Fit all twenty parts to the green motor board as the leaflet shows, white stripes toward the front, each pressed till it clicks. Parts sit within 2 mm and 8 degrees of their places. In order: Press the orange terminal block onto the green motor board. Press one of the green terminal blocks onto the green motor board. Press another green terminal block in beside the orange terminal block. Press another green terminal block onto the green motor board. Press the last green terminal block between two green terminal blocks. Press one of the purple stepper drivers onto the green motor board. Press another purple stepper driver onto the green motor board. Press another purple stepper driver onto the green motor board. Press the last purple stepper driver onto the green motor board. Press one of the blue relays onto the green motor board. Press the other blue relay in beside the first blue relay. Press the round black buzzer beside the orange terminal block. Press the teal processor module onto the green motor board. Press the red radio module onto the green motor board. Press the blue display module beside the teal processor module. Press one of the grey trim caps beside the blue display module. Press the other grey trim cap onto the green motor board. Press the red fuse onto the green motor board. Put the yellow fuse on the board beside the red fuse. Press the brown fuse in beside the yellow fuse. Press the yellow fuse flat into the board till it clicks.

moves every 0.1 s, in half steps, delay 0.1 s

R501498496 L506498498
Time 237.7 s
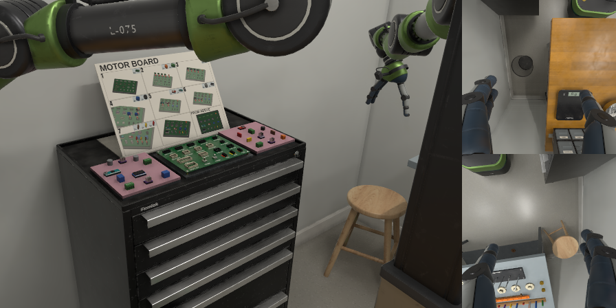C525 R637618605500600500443500582126t500425646i512574647m488574647e617548534 L356619412500600500557500418126t500575645i512426647m488426647e424532406

R501492496e498486501 L506492498
R501478496e499476503 L506478498e503488501
R500460494e497468499 L505460496e501464502
R502442493e497456499 L505442496e499442503
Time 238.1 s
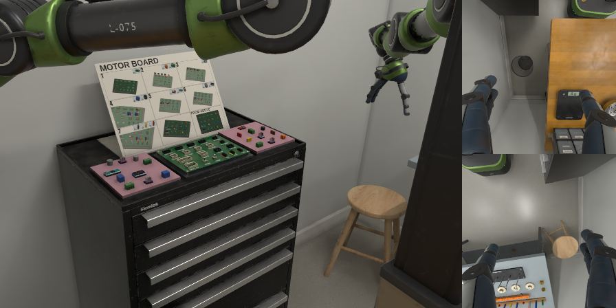C525 R637616605500600500443500582126t500425646i512574647m488574647e617545534 L356616412500600500557500418126t500575645i512426647m488426647e424530407

R502432493e499440503 L505430496e499434503
R502430493e499432503 L505430496e499436503
R502436493e499432503 L506434498e501444502
R500448494e499430503 L506448498e504466501
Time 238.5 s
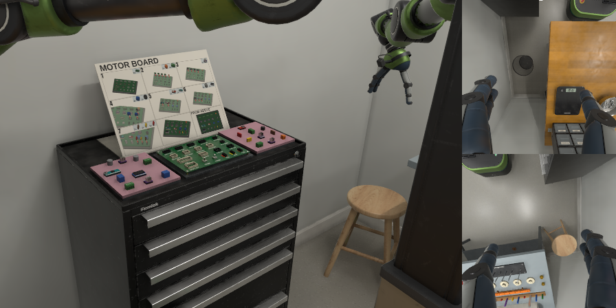C525 R637606605500600500443500583126t500425646i512574647m488574647e617537534 L356606412500600500557500418126t500575645i512426647m488426647e424518407

R500466494e498446505 L506466498e507486502
Re498466505
R501492496
hold
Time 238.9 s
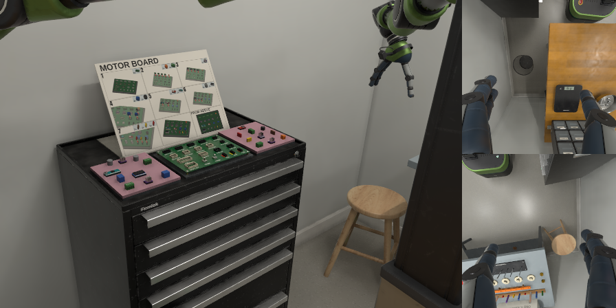C525 R637602604500600500443500582126t500425646i512574647m488574647e617531534 L356602412500600500557500418126t500575645i512426647m488426647e424516407

hold
hold
R496502495500494500500t500503500i500497500m500497500 L506502504503498501500t500497500i500504500m500504500
R489510493500486500500t500512500i500489500m500489500 L506510513504494505500t500488500i500512500m500512500
R473524490501474502500i500489500m500489500 L509524531509486507500t500488500i500512500m500512500
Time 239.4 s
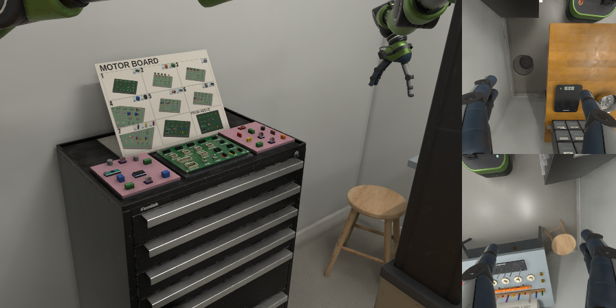C525 R637602605500600500443500582126t500426646i512573647m488573647e617531535 L356602412500600500557500418126t500574646i512427647m488427647e424516406

R457536485499460503500t500511499i500489499m500489499 L509536550513476512500t500489500i500511500m500511500
R435548476497444503500t500511499i500490499m500490499 L509550575517464517500t500489500i500511500m500511500
R415554464496432501500t500511500i500489500m500489500 L509556588519456519500t500489500i500511500m500511500
R401554446496428499500t500512500i500488500m500488500 L508544571515464514500t500489500i500511500m500511500
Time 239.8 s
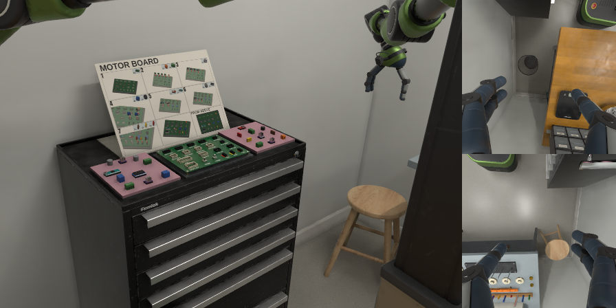C525 R631607604499600499429500570100t500441645i512558647m488558647e612541530 L356607419494600505565508424100t500559646i512442647m488442647e425516408

R399548435496432499500t500513500i500487500m500487500 Lt500489500i500511500m500511500
R426532445497450499500t500512500i500488500m500488500 Lt500489500i500511500m500511500
R458516464t500512500i500488500m500488500 Lt500489500i500511500m500511500
R485504482t500512500i500488500m500488500 L508498497t500489500i500512500m500512500
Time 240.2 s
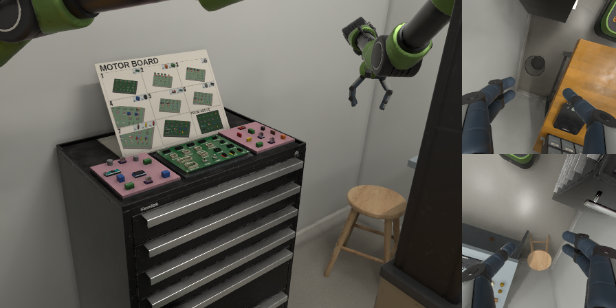C525 R615615595500600497407501538067t500458645i512542647m488542647e602561516 L356613429487599510575516436069t500544646i512458647m488458647e427521411

Rt500512500i500488500m500488500 L508496497501500502500t500488500i500512500m500512500
Rt500512500i500488500m500488500 L508496499t500488500i500512500m500512500
Rt500512500i500488500m500488500 Lt500488500i500512500m500512500
Rt500511500i500488500m500488500 Lt500496499i500504499m500504499
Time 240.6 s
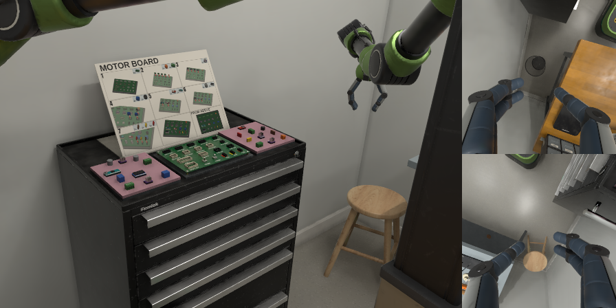C525 R614615594500600496406502535041t500471646i512529647m488529647e602562515 L356613429487599510575517436044t500531646i512470647m488470647e427520411

Rt500503499i500497499m500497499 Lt500497500i500503500m500503500
Rt500503500i500498500m500498500 Lt500496499i500503499m500503499
Rt500503500i500498500m500498500 Lt500492498i500506499m500506499
Rt500507498i500495499m500495499 Lt500498500i500501500m500501500
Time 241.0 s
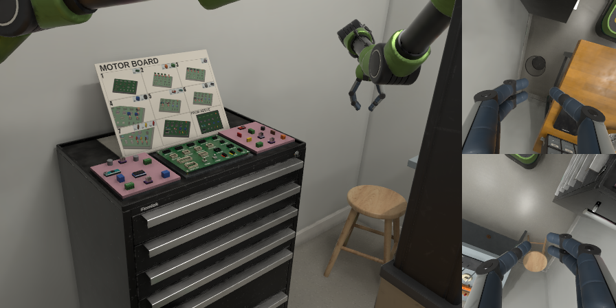C525 R614616594500600496406502535025t500479645i512521646m488521646e602562515 L357613429487599510575517436031t500525646i512476647m488476647e426519411

R503498497t500501500i500499500m500499500 Li500500501m500500501
Rt500504499i500497499m500497499
Rt500498501i500501501m500501501
Rt500503499i500498499m500498499 Lt500501500
Rt500498501i500500501m500500501
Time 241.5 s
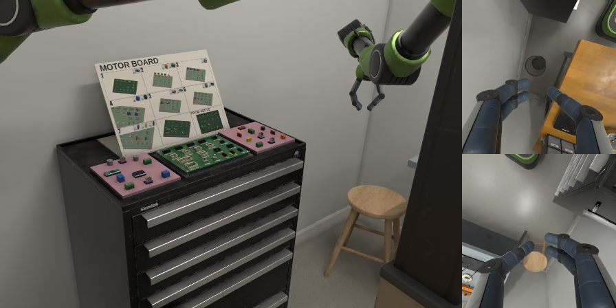C525 R614615594500600496406502535018t500483645i512518647m488518647e602562515 L357613429486599510575517436028t500523645i512478647m488478647e426519411

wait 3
L506498500500498500500
L505500507501496502500
L503506520502490506500
L504512535503482508500
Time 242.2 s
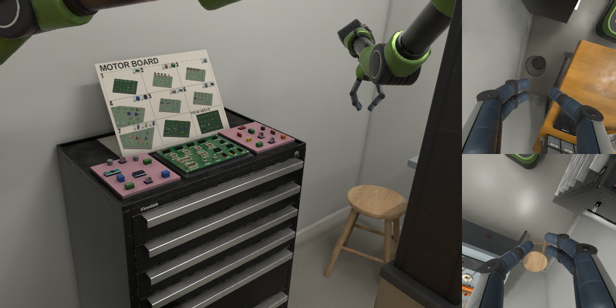C525 R614615594500600496406502535018t500482645i512517647m488517647e602562515 L356614429486598510576517437028t500523645i512478647m488478647e427519411

L505518551504474511500
L508522567506466513500e529568524
L513526580509460514500e541576526
L525530591512454515500e546594529
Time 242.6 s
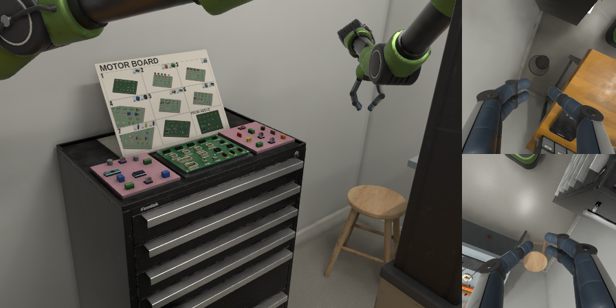C525 R614615594500600496406502535018t500482645i512517647m488517647e602563515 L356617440478597510584524452028t500523645i512478647m488478647e431529414

L539530599513448512500e557596529
L555530604514444510500e565598528
L572528604515440506500
L591526604515440501500
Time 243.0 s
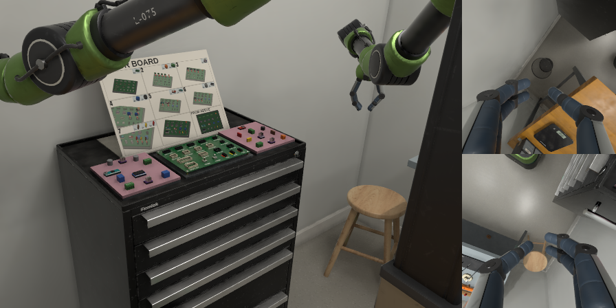C525 R614615594500600496406502535018t500482645i512517647m488517647e602562515 L361622454470595508592531476028t500523645i512478647m488478647e438541418

L611520599516440497500
L629516591516442490500
L645512581516444486500
L657506568514448480500
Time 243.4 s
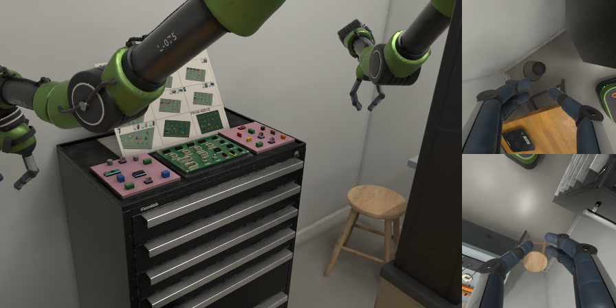C525 R614615594500600496406502535018t500482645i512517647m488517647e602563515 L378625470469595506595530509028t500523645i512478647m488478647e451558420

L663500555513452476500
L665494542510458473500
L661490531507464472500
L651486521505470473500
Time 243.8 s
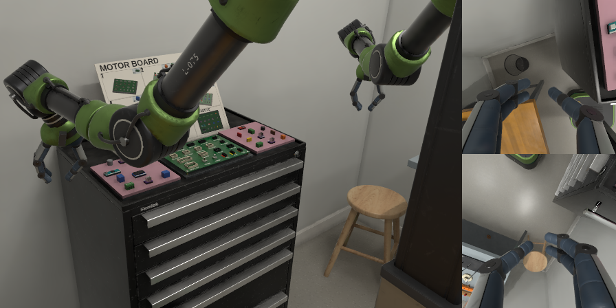C525 R614615594500600496406502535018t500482645i512517647m488517647e602563515 L407626479481598505591516538028t500523645i512478647m488478647e471574417

L637484512504476475500
L620484503503480478500
L597486498502486480500
L573488496501490485500
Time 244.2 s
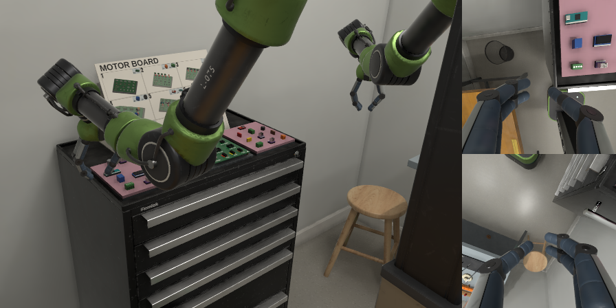C525 R614616594500600496406502535018t500482645i512517647m488517647e602562515 L426623481491599505588505548028t500523645i512478647m488478647e479580414

L547492496500494489500
hold
hold
hold
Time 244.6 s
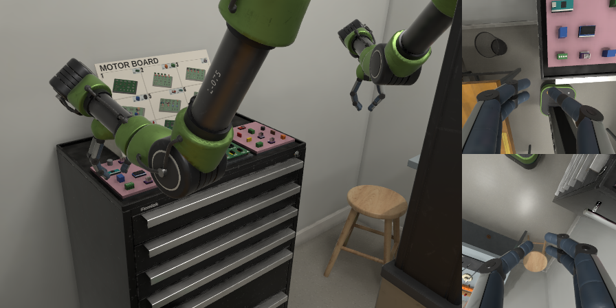C525 R614616594500600496406502535018t500482645i512517647m488517647e602562515 L433622481497600505586500551028t500523645i512478647m488478647e483582412

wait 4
L501498496
hold
hold
R499498496 L501498496
R492500490500496500500
R483502483500492500500
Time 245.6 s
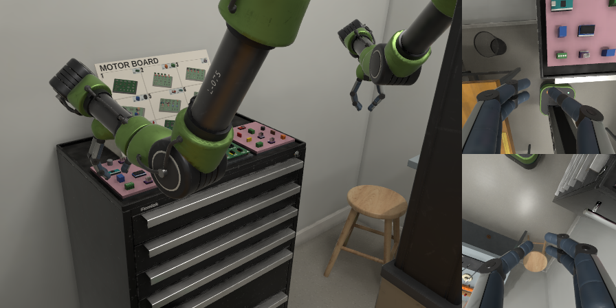C525 R614616594500600496406502535018t500482645i512517647m488517647e602562515 L434622480497600505586500551028t500523645i512478647m488478647e484582412

R465506466500482500500 L501498496
R446508449500472500500
R421512426501462502500 L499498496498500501500
R402514407503454501500 L499498496
